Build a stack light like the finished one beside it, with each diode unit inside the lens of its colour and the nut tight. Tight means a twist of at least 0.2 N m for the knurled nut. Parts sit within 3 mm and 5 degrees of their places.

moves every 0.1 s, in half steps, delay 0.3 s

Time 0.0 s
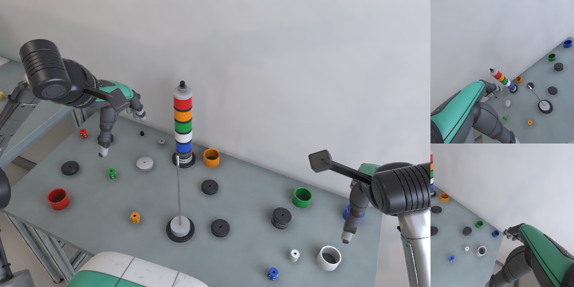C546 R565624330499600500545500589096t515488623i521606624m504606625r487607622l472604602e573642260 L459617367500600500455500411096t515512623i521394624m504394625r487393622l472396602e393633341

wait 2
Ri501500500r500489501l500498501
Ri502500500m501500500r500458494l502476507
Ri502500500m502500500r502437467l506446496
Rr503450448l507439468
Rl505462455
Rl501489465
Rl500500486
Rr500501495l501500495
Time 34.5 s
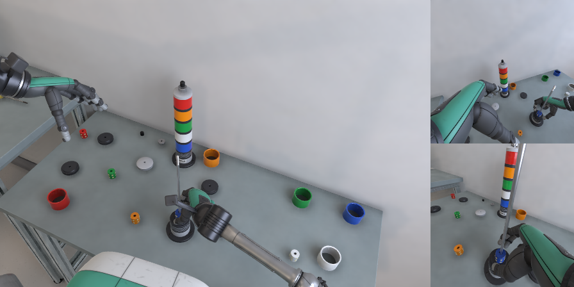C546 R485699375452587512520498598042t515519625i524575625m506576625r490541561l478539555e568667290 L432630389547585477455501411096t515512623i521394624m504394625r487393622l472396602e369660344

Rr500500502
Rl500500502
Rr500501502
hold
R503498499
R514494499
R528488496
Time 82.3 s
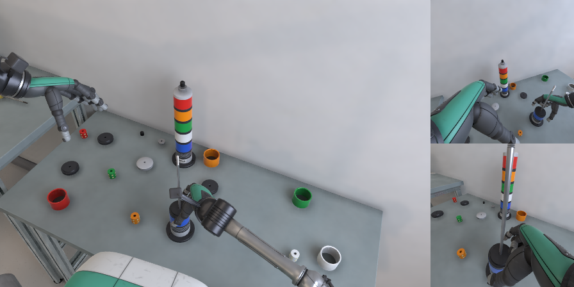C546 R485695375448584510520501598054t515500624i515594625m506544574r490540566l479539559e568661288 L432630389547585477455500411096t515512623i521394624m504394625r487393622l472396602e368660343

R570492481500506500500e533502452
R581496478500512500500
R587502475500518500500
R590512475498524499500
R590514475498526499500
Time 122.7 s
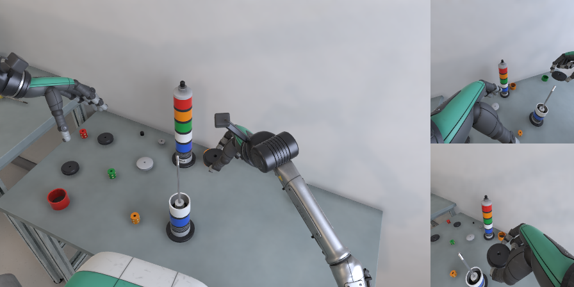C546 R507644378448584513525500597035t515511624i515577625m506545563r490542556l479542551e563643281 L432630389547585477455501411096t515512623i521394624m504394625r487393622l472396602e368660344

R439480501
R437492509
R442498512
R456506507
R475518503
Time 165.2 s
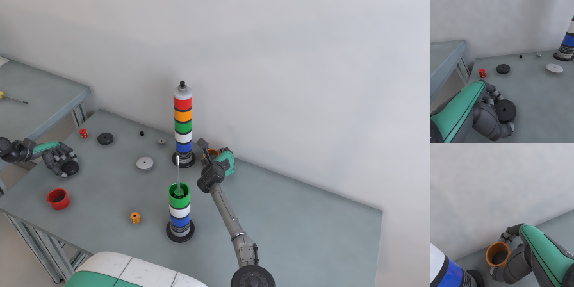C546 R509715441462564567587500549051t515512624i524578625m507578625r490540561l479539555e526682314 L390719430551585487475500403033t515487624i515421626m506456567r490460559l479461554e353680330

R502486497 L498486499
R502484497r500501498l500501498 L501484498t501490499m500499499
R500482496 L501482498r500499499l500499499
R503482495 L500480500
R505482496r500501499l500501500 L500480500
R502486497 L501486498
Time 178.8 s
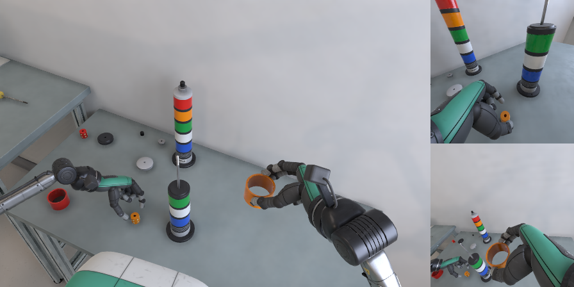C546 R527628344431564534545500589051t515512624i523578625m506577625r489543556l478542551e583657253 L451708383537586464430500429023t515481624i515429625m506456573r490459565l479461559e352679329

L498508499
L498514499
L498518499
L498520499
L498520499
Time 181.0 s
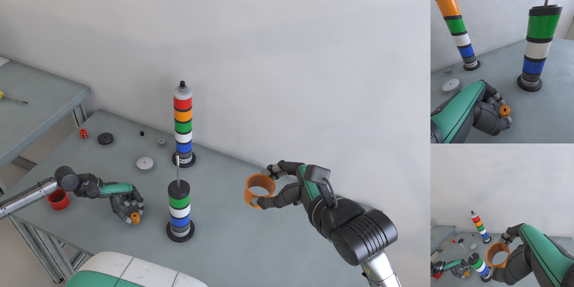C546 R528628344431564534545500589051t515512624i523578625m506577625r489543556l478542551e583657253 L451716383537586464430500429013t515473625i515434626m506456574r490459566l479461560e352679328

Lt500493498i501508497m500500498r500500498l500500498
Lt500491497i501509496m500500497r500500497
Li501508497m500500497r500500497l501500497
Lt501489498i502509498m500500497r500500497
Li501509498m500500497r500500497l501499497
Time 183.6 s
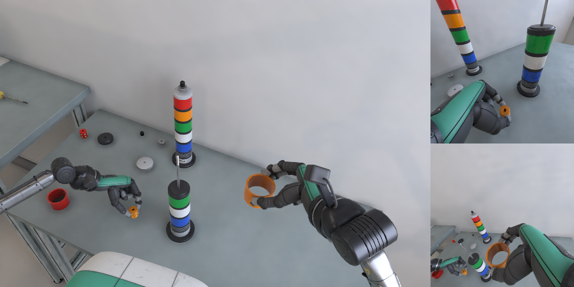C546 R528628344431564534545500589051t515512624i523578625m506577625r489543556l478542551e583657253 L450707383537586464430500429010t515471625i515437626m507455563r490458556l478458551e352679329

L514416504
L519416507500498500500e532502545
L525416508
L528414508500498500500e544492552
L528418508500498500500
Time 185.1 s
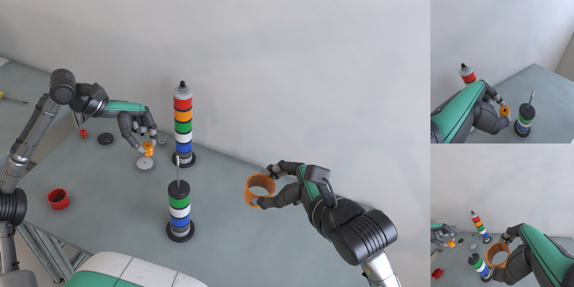C546 R527628344431564534545500589051t515512624i523578625m506577625r489543556l478542551e583657252 L466643387538586465432500427010t515471625i515437626m507455563r490458556l478458551e384668356

L550470467e528472500
Re501502503 L551486461
L548492459501500498500
L539508470
L526510480
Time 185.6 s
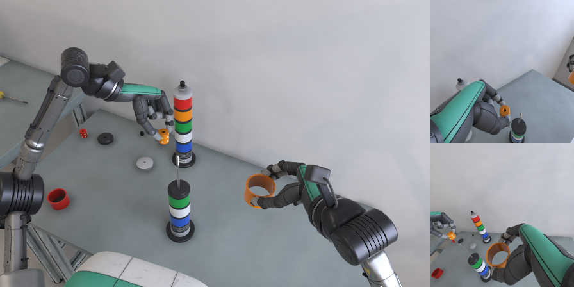C546 R528627344431564534545500589051t515512624i523578625m506577625r489543556l478542551e583656252 L477631383538586466434500425010t515471625i515437626m507455563r490458556l478458551e396658358

L510516487
L502516492
L499512497
Le492498498
hold
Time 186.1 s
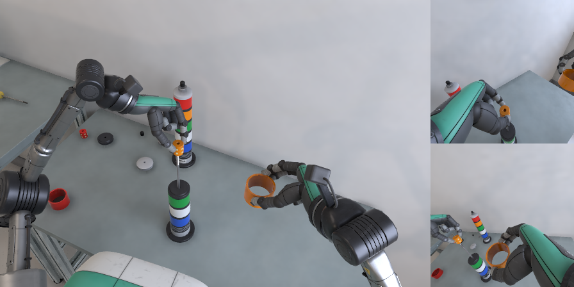C546 R528628344431564534545500589051t515512624i523578625m506577625r489543556l478542551e583657253 L485633376539586466434501425010t515471625i515437626m507455563r490458556l478458551e399658359

hold
hold
hold
L499498502
hold
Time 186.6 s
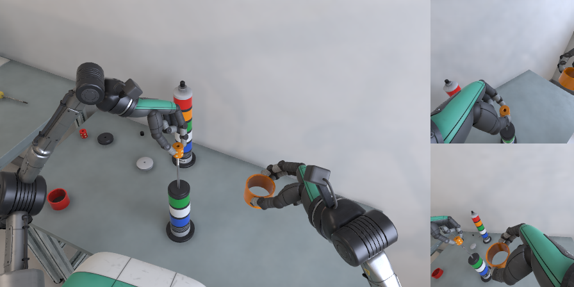C546 R527628343431564534545500589051t515512624i523578625m506577625r489543556l478542551e583657252 L485634376539586466434500425010t515471625i515437626m507455563r490458556l478458551e397658359

hold
hold
hold
Ri499495499m501496499
L499500497
L498502496
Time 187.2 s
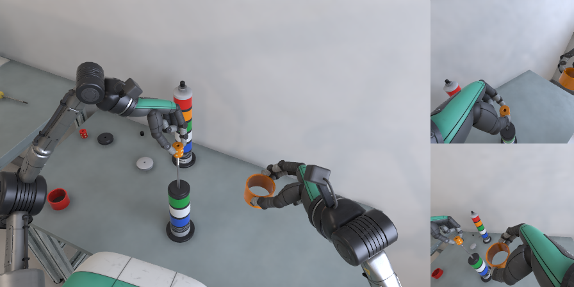C546 R528628344431564534545500589051t515512624i523578625m506577625r489543556l478542551e583657252 L485634376539586466434501425010t515471625i515437626m507455563r490458556l478458551e397658359

L498504496
L498506499
L500508500
L500510500
L498508499
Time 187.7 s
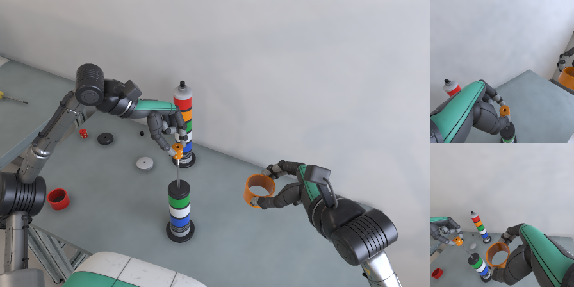C546 R528628344431564534545500589051t515512624i523578625m507577625r489543556l478542551e583657252 L484635376539586466434501425010t515471625i515437626m507455563r490458556l478458551e397659359

L498504499
hold
hold
hold
hold
hold
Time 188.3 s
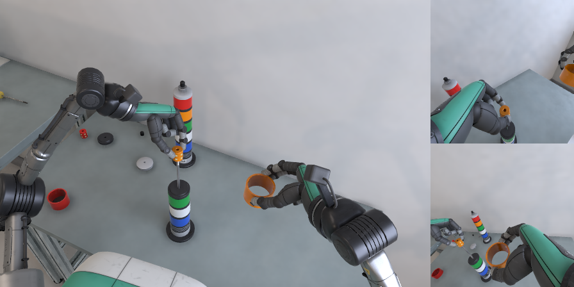C546 R528628344431564534545500589051t515512624i523578625m507577625r489543556l478542551e583657252 L484637376539586466434500425010t515471625i515437626m507455563r490458556l478458551e396660359

L499498497
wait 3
Re498510511 L500504500e506512506
L500510500
L502522501
L499516497
L498532496
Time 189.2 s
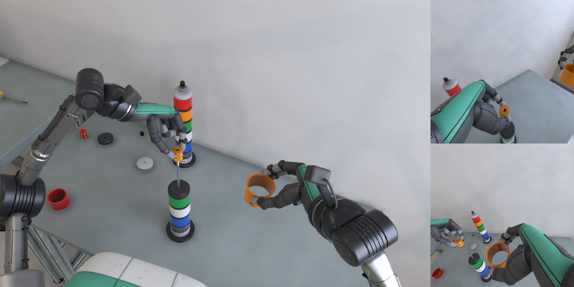C546 R527628343431564534545500589051t515512624i523578625m507577625r489543556l478542551e583657253 L484638375539586466434501425010t515471625i515437626m507455563r490458556l478458551e396661359

L500540500
Rt502510500 L501544503
L499542502
L498540499
L500542500
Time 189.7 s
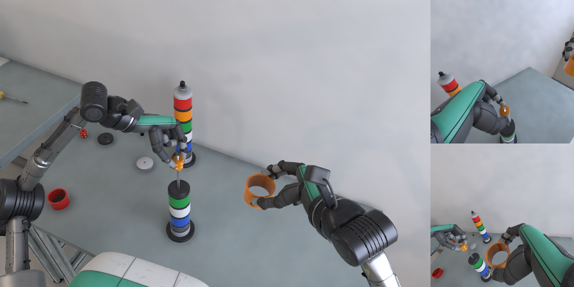C546 R527627343431564534545500589051t515512624i523578625m507577625r489543556l478542551e582658254 L484644376539586466434501425010t515471624i515437626m507455563r490458556l478458551e393666360

L501542498
L501540498e479516492
L501534498
Rt500511499i500495500m499495500 L499530497
L501528498
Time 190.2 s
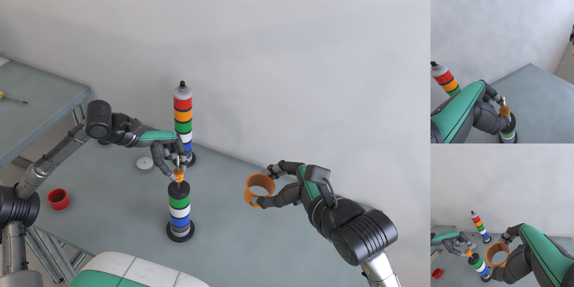C546 R528628344431564534545500589051t516512625i523578625m507577625r489543556l478542551e582658254 L484657376539586466434501425010t515471625i515438626m507455563r490458556l478458551e388673359

L502520501
L500512500
L498506499
L500502500
hold
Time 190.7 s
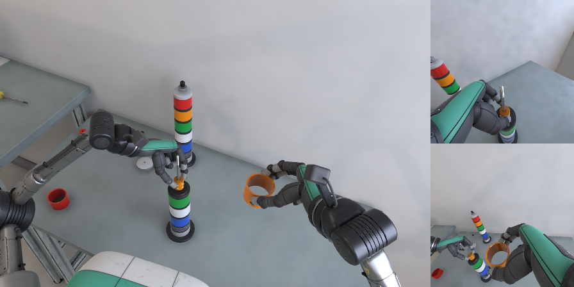C546 R528628344431564534545500589051t516512625i523578626m506577626r489543556l478542551e583657253 L484664376539586466434501425010t515472625i515438626m507455563r490458556l478458551e385676358

L500500500
Rt499510499
hold
Lt501493498i501507498r500499500
Lt500498499i500502499
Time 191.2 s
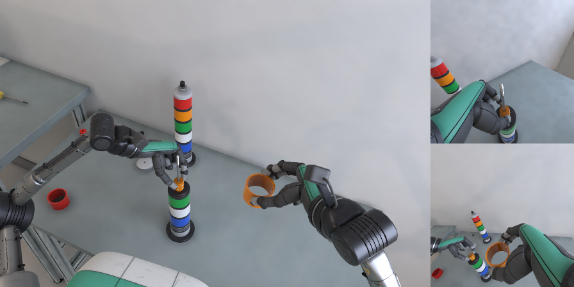C546 R527628344431564534545500589051t516512625i523578626m506577626r489543556l478542551e582657253 L484665376539586466434501425010t515471625i515438626m507455563r490458556l478458551e384676358

Lt500501500i500499500r500501500
Lt500501500i500499500r500501500
Lt500502500i500498500
Lt500502500i500498500
Lt500505500i500494500m500500502r500500501l500501501
Lt500509500i500489500r500502503l501503503
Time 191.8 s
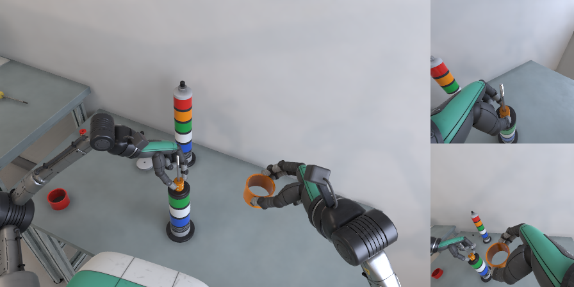C546 R528628344431564534545500589051t515512625i523578626m506577626r489543556l478542551e582657253 L484665376539586466434501425012t515473624i515436626m507455563r490458556l478458551e384676358

Lm500502507r500501506l500502505
Lm500502508
Lt500501500m500501507r500500503l500500502
Lm500500505r500500502l501500502
Lr500500502
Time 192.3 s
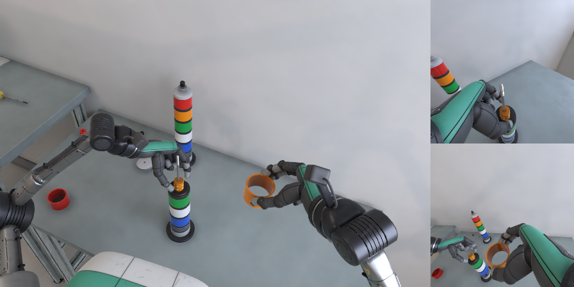C546 R528628344431564534545500589051t515512625i523578626m506577626r489543556l478542551e582657253 L484665376539586466434501425026t515482624i515425626m507456568r490460561l478461555e384676358

Lr500500502l500500502
Lr500500502l500500502
Lr500500502
hold
L497498501l500500501
L488496509
L473494521
L461494535
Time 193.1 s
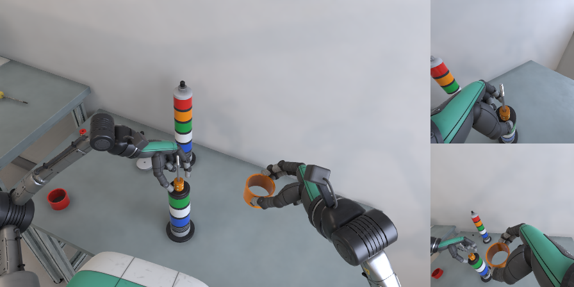C546 R528628344431564534545500589051t515512625i523578626m506577626r489543556l478542551e582657253 L484665376539586466434501425027t515482624i515424626m507457574r490460566l479461559e384676358

L450494545
L444500555500490500500
L440508562500480500500
R492498505500498500500t502510499m500495498 L438518561500472500500e462502475
R485498514e494498522 L439522559500466500500
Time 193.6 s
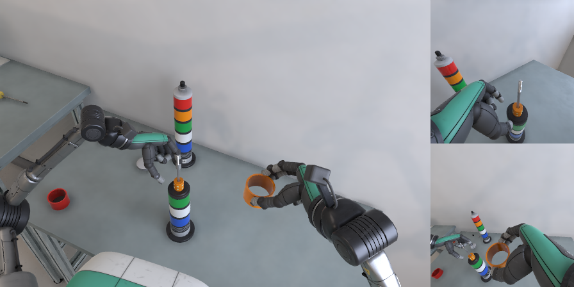C546 R527628344431564534545500589051t515512625i523578626m506577626r489543556l478542551e582657253 L477663383539586466433501425027t515482624i515424626m507457574r490460566l479461560e381677357

R471498525499496497500 L442522561502464501500e466502475
R464502537498494499500e485490545 L446528563499464502500
R450490545501492498500 L447518561502464501500
R444498555498494499500t499510499 L445528560501462503500t500502500i500498500
R439492559499492497500 L446524563502462501500t500508500i500492500
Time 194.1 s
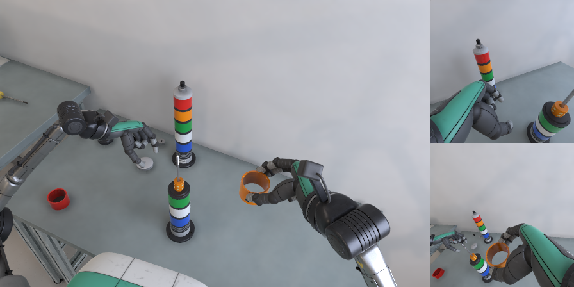C546 R525628346431565533543501590051t516512625i523578626m506577625r489543556l478542551e581656257 L462669400546586477455500411027t515482624i515424626m507457574r490460566l479461560e373679351

R442496558499492497500 L444526562500464500500t500512500i500488500
R443496557499492497500 L445526560500464500500
R441494556500492500500 L448526560502464501500e491498492
R435496550500494500500 L449524558502464501500
R431498541e454476538 L449522558500464500500
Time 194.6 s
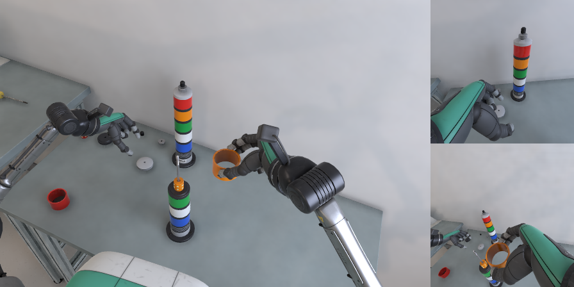C546 R511626361430566527536501593051t515512624i523578626m506577625r489543556l478542551e574651272 L448675417550586493486500401038t515489625i515417626m507457574r490460566l479461560e368680347

R429498530501498498500 L449524558499464502500
R434506521 L448526560501462503500
R450526514 L448524560502462501500
R468550507 L449526562502464501500
R487568502 L449526562502464501500
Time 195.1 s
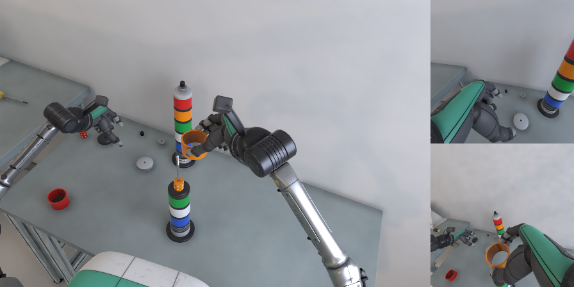C546 R494626373430568522532501595051t515512624i523578626m506577625r489543556l478542551e562646284 L435681434550586509518500402045t515495624i515412626m507457574r490460566l479461560e367681347

R498574499 L450526561502464501500e521498515
R503580499 L452532557500464500500
R499576497 L455536552502468501500
R500576500 L465556542501480503500
R501562503 L479558534
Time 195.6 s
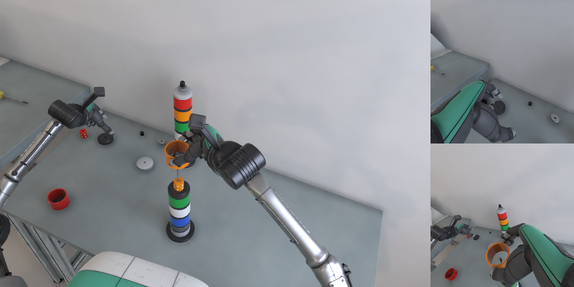C546 R486640375430568523532501595051t515512624i523578626m506577625r489543556l478542551e563650286 L421689451543587525549500413045t515495624i515412626m507457574r490460566l479461560e371682350

R502552501 L486556524
R499542497 L488546516
R500530496t501511499 L490536513
R501520498 L492526509
R500510500 L497514505
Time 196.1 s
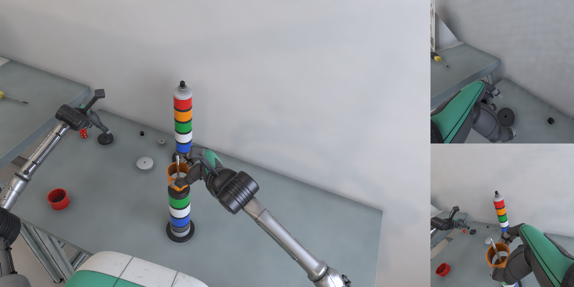C546 R486656376430567523532501595051t515512624i523578626m506577625r489543556l478542551e569657285 L413700462539587531562501421045t515495624i515412626m507457574r490460566l479461560e375684353

hold
hold
hold
R498500499 L500506500
L500512500
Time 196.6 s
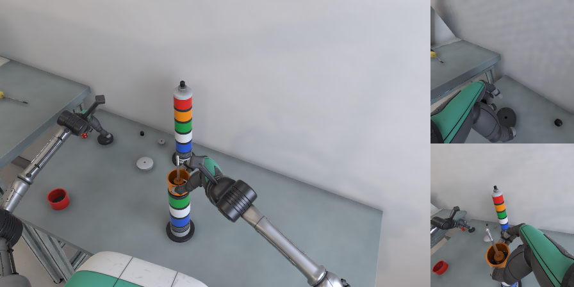C546 R486662375430567523532501595050t515512624i523578626m506577625r489543556l478542551e570659284 L411708465539587531562501421045t515495624i515412626m507457574r490460566l479461560e376686353

R498502499 L498520499
R500504500 L499522497e490500497
R500506500 L499524497
R500506500 L501524498
R501502498 L498520499
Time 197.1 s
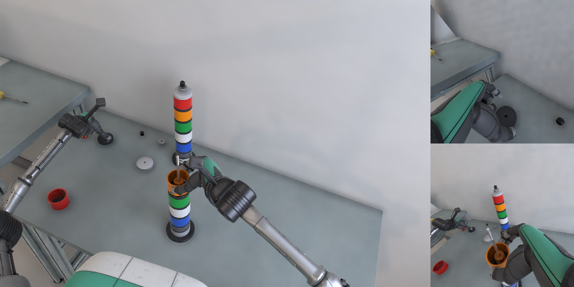C546 R486663375430567523531501595050t515512624i523578626m506577625r489543556l478542551e570659284 L411711465539587531562501421045t515495624i515412626m507457574r490460566l479461560e375687353

R501504498 L499520497
L500516500
L502514501
L500510500
L501506498
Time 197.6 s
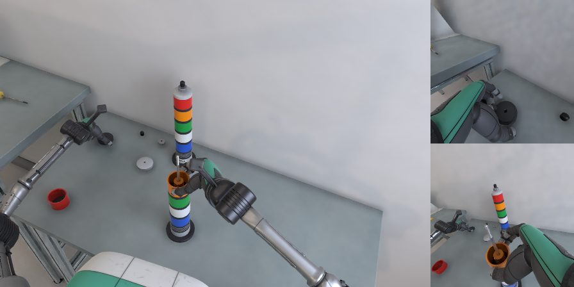C546 R486664375430567523531501595050t515512624i523578626m506577625r489543556l478542551e570661284 L411717464539587532562501421045t515495624i515412626m507457574r490460566l479461560e374688352

hold
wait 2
Rt501505500i500498500m500498500 Lt500495500i500504500
Rt500501500i500500501m500499500
Rt500499500i500501500m500501500 Lt500495500i500504500
Rt500498500i500501500m500502500 Lt500496500i500504500
